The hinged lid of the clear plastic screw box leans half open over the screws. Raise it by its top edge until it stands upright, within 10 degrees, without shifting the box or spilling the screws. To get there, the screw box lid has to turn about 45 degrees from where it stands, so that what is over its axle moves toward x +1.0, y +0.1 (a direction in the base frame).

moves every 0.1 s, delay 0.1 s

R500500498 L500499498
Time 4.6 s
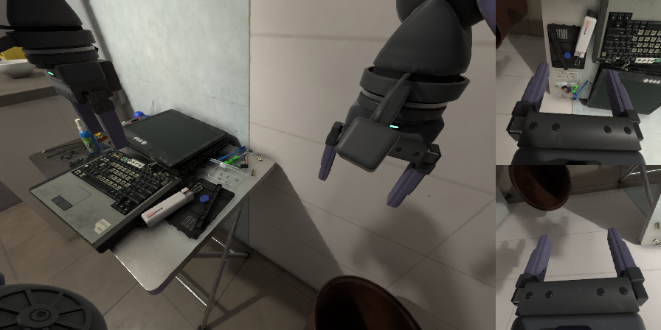C538 R536540290500600500418500557068e564509244 L450533309500600500418500557068e419508267

L501502500500498498500
L503506502500495495492e501497499
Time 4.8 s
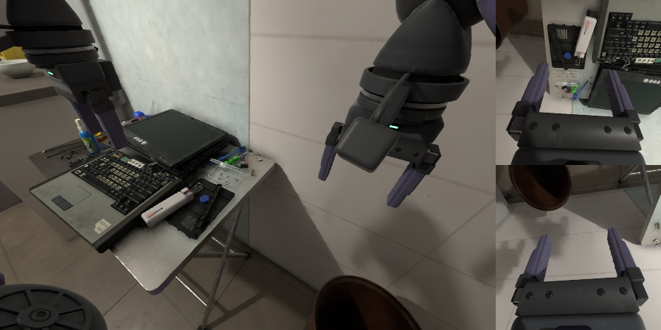C538 R536540290500600500417500557068e564509244 L450534309500600500417500556068e419508267

L507513507500490490500e499501500
L511521512500484485493e495513505
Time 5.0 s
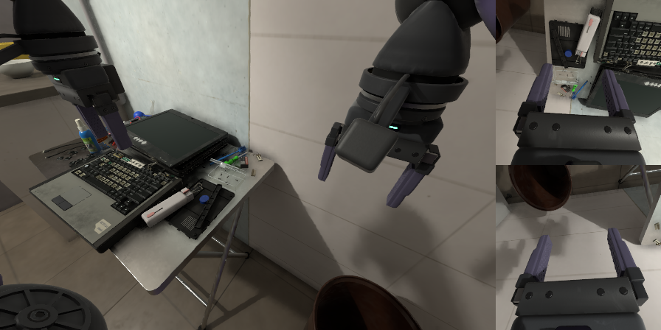C538 R536540290500600500417500556068e564509244 L451536310506600500414505552060e419507266

L514527517499479480500e492521506
L516529520499476477492
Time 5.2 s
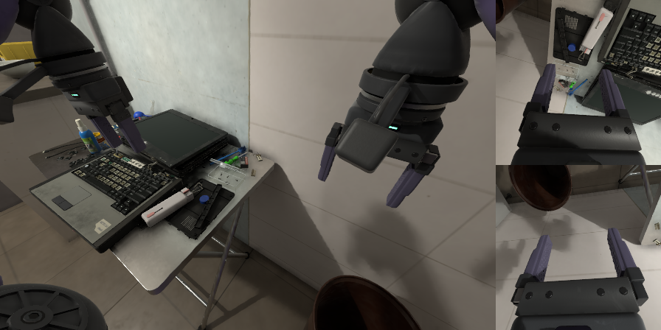C538 R536540290500600500417500556068e564509244 L453542314519598501410517539053e417510267

L517529521499475476500
L518529521499475476493
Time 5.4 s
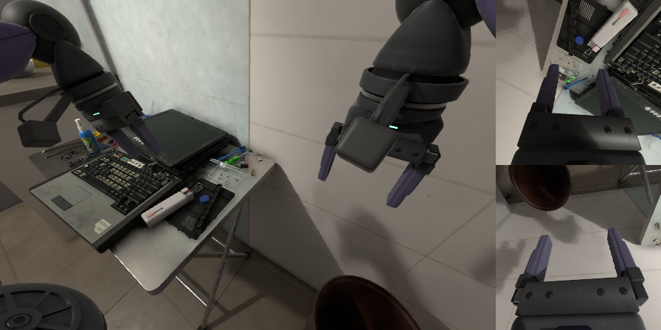C538 R536540290500600500417500556068e564509244 L457548319536593505408534521045e415515267

L519528522499474476500
L519527523499474476492
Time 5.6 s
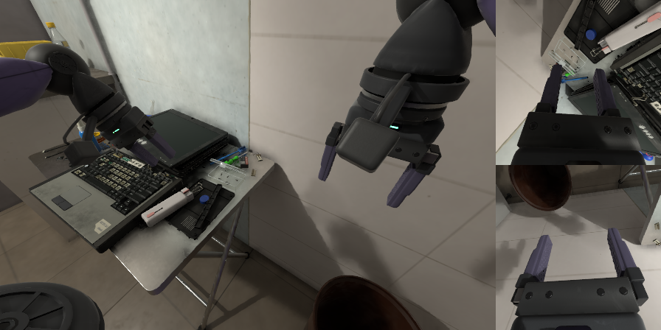C538 R536540290500600500417500556068e564509244 L461555324551585512414551504038e414518267

L519526523500475476500
L520525524500475476500
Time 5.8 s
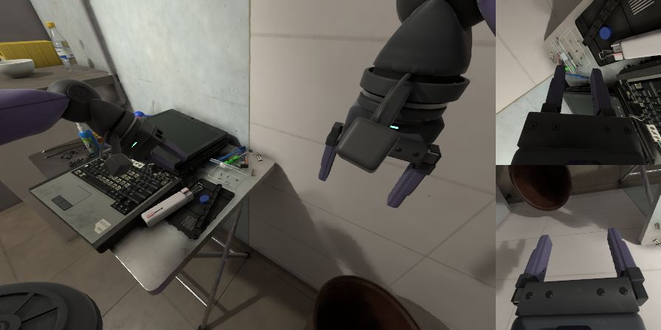C538 R536540290500600500417500556068e564509244 L466563331564572525429569484030e413522268

L520522523499475477500
L518519521499477479500
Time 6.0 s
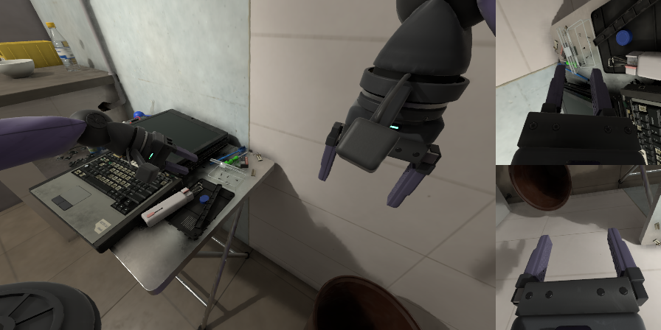C538 R536540290500600500417500556068e564509244 L471568337570560537447580471030e413526270

L516515518500481483500
L514510514500485486500
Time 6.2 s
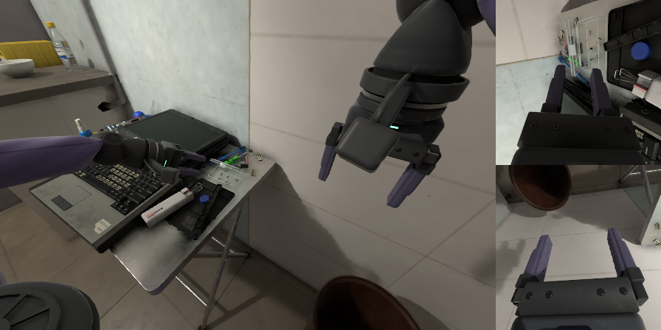C538 R536540290500600500417500556068e564509244 L475572342572551548463586464030e414529272

L511506509500489490500
L507503505501493494500
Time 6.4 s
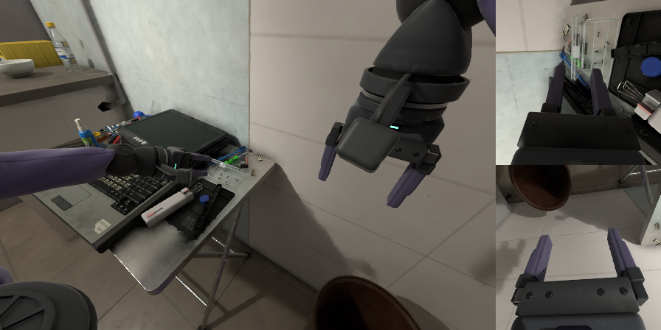C538 R536540289500600500417500556068e564509244 L477573344571546553472588461030e414531273

L504501502501497497500
R500499498 L502500499500499499500
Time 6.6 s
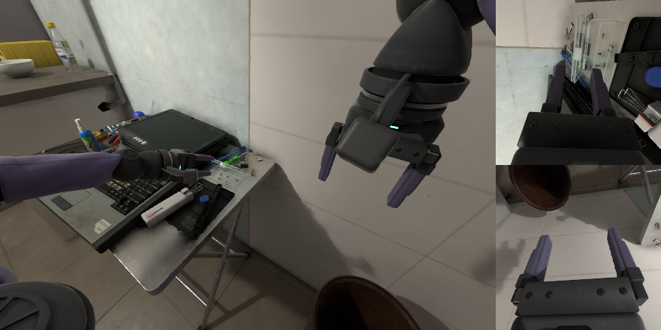C538 R536540289500600500417500557068e564509244 L478574345571543556477589460030e415533275

L500499499
hold
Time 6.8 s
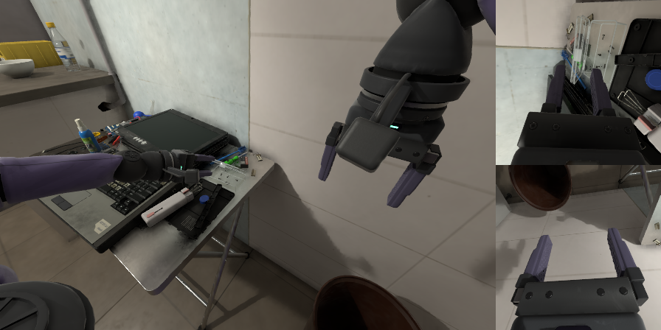C538 R536540289500600500417500557068e564509244 L478574345571543556477589460030e415533275

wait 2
L500499498
L501498497
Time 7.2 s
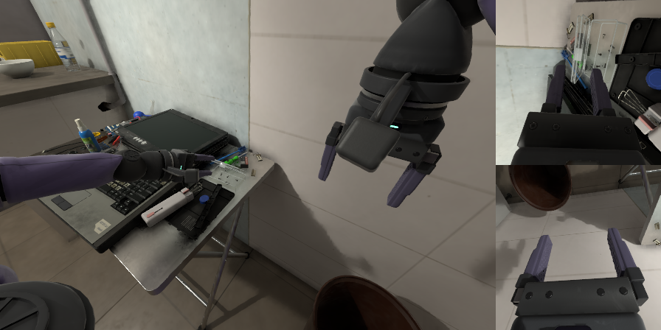C538 R536540289500600500417500556068e564509244 L478574345571543556477589460030e415533275

hold
hold
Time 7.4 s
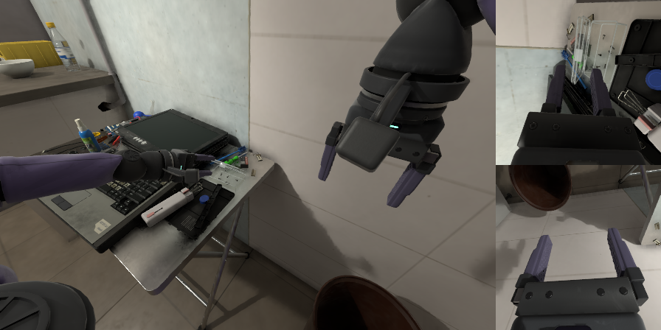C538 R536540289500600500417500556068e564509244 L478574345571543556478589460030e415532275

hold
L504501501
L508504505
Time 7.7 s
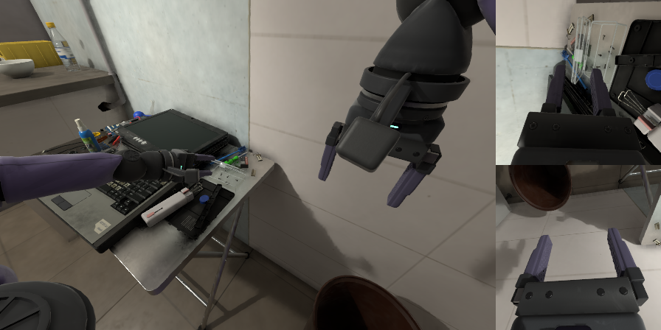C538 R536540289500600500417500556068e564509244 L478574345571543556477589460030e415532275

L511506508
L513506509501500499497
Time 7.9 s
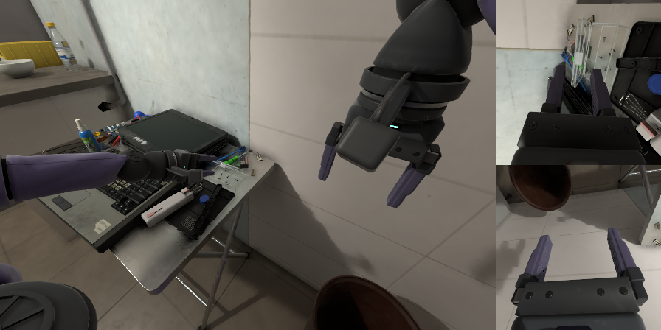C538 R536540290500600500417500556068e564509244 L480575346571543556477589460030e416533277

L513506509501500499509
L512506508
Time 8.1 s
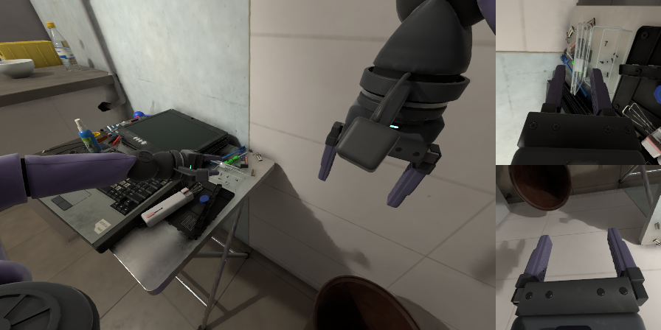C538 R536540290500600500417500556068e564509244 L483577348571543556478589460030e417535280

L508505505500500500497
L504502502
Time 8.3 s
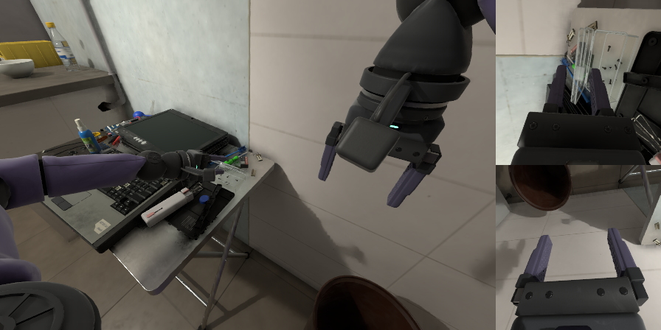C538 R536540289500600500417500556068e564509244 L486578351571542556478589461029e419537282

L502500500
L501499499500500501497
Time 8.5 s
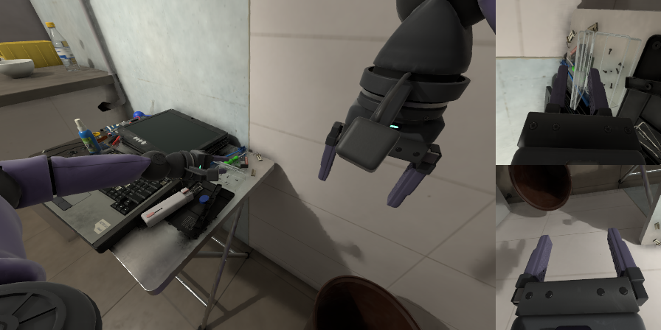C538 R536540289500600500417500557068e564509244 L487579352571542556478589461024e420538283

hold
L500499499500500500497
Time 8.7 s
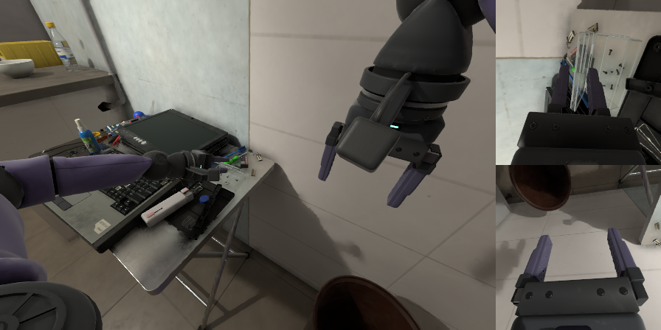C538 R536540289500600500417500557068e564509244 L487579352571543556477589461021e420538283

hold
L500499498500500500497
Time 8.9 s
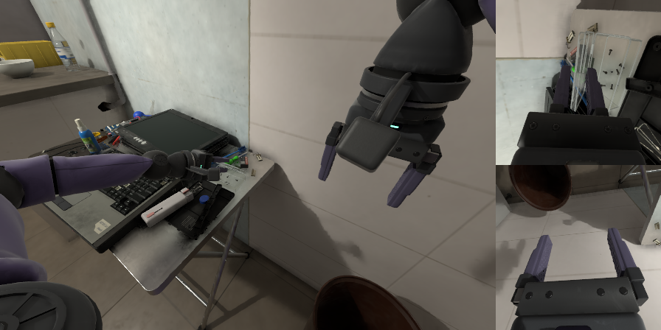C538 R536540289500600500417500557068e564509244 L487579352571543556478589461018e420538284

hold
L499499499501500500497
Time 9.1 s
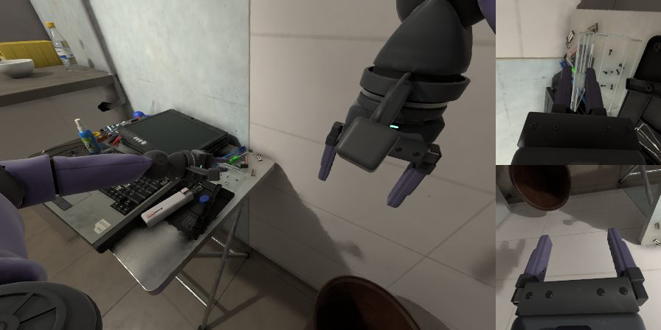C538 R536540289500600500417500556068e564509244 L487579352571543556478589460015e420538283

hold
L500499499500500500497
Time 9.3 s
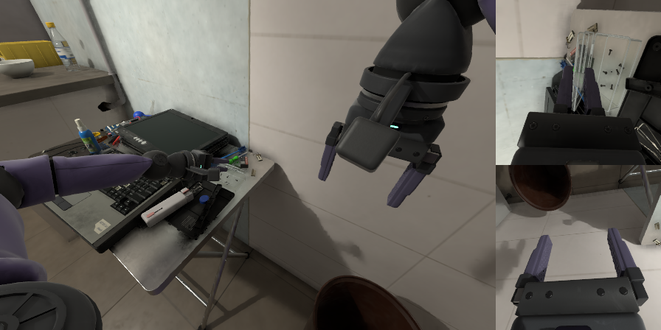C538 R536540289500600500417500556068e564509244 L487579352571542556478589461013e420538283

hold
L500499498
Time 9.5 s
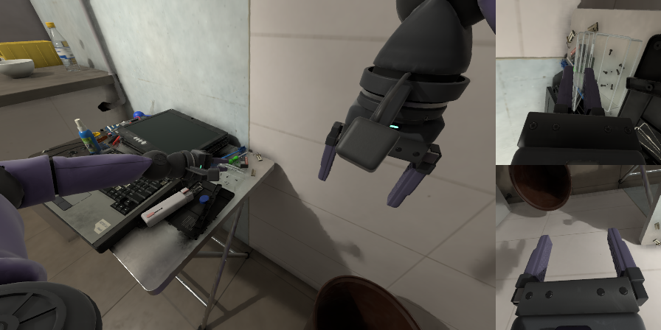C538 R536540289500600500417500556068e564509244 L487579352571542556478589461012e420538283

L500499498500500500496
L500499498500500500509
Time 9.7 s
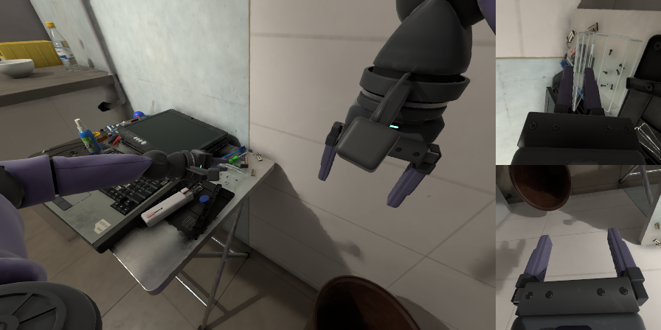C538 R536540289500600500417500556068e564509244 L487579352571542556478589461012e420538283

hold
hold
